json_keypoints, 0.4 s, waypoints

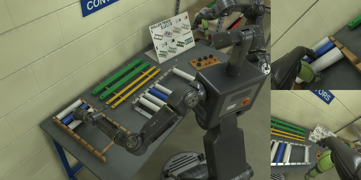R 296 -11 522, 0 0 -100, 100 0 0, 96, tips 15 -12 123, 21 106 124, 4 106 125, -13 107 122, -28 104 102. L 426 661 33, 32 15 -93, -84 -40 -36, 43, tips 15 -17 124, 24 -76 126, 6 -76 125, -10 -40 66, -21 -39 59. Base. Camera -532 752 1156, 65 -31 -70, -43 -90 0
{"right": {"points": [296.0, -10.6, 641.7, 237.8, -10.5, 521.7, 353.8, -10.7, 521.6], "thumb": [14.9, -11.9, 123.1], "index": [21.1, 105.6, 124.2], "middle": [3.9, 106.2, 125.3], "ring": [-12.5, 106.7, 121.6], "little": [-28.2, 104.3, 102.2]}, "left": {"points": [387.7, 643.2, 145.0, 399.6, 648.7, 21.6, 453.0, 674.1, 44.1], "thumb": [15.0, -17.5, 124.2], "index": [24.1, -75.8, 125.7], "middle": [5.9, -75.7, 125.5], "ring": [-9.8, -40.2, 65.9], "little": [-21.2, -38.8, 59.5]}, "base": [0.0, 0.0, 0.000]}

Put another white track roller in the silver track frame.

{"right": {"points": [296.1, -10.5, 641.6, 237.8, -10.4, 521.8, 353.8, -10.5, 521.5]}, "left": {"points": [387.6, 643.2, 145.0, 404.5, 650.9, 23.6, 448.0, 671.7, 42.0], "thumb": [15.0, -21.0, 124.2], "index": [24.2, -66.4, 125.8], "middle": [5.8, -68.3, 125.5], "ring": [-9.8, -40.1, 65.5], "little": [-21.0, -38.8, 59.5]}, "base": [0.0, -0.1, 0.000]}
